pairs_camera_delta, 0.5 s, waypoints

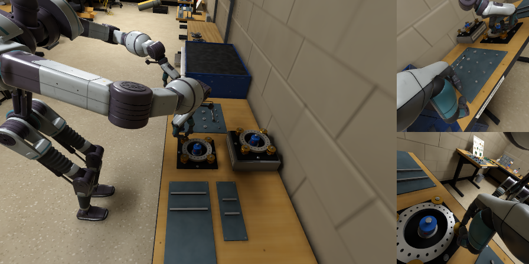R -77 25 1013, 2 80 60, -87 31 -38, 0, tips 25 42 134, 28 69 135, 9 55 81. L -170 -275 1263, -8 74 66, -93 -30 23, 9, tips 24 -37 133, 27 -79 135, 8 -54 93. Base. Camera 1554, 8 -74 -66

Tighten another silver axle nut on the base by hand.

R: position x=+4 y=+1 z=+3 rotation rx=-3.6 ry=+37.9 rz=+33.8 thumb thumb_x=+1 thumb_y=+4 thumb_z=-2 index index_x=+0 index_y=-3 index_z=-1 middle middle_x=+0 middle_y=+0 middle_z=+0 | L: position x=+0 y=+0 z=+0 grip=-1 thumb thumb_x=+0 thumb_y=+1 thumb_z=+0 index index_x=+0 index_y=+0 index_z=+0 middle middle_x=+0 middle_y=+0 middle_z=+0 | base forward=+0 left=+0 turn_left=+0.0
